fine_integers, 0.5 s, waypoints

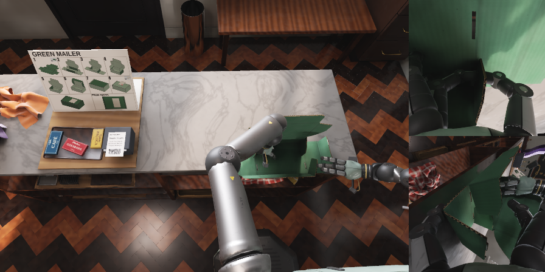R 477 -198 898, 24 85 -47, -2 49 87, 106, tips 0 -62 145, 23 103 129, 0 61 146, -23 103 129. L 573 81 867, 6 7 -100, 3 100 8, 0, tips 0 12 128, 23 -90 138, 0 -4 130, -23 -86 142. Base. Camera 200 338 1940, 40 -2 -92, -4 -100 1
47719,-19828,89833,1470,25156,14838,10552,0,-6244,14504,2303,10311,12857,0,6078,14635,-2303,10257,12890,57322,8080,86705,556,30778,1146,0,0,1189,12822,2303,-8998,13843,0,-438,12965,-2303,-8632,14160,0,0,0

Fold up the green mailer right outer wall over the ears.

48469,-19218,92981,1142,25397,14687,9915,0,-6105,14513,2303,10211,12957,0,5612,14732,-2303,10200,12963,57183,8540,85648,517,30810,1906,0,0,-361,11785,2303,-8406,14195,0,2095,10967,-2303,-8826,13972,-1,-1,2
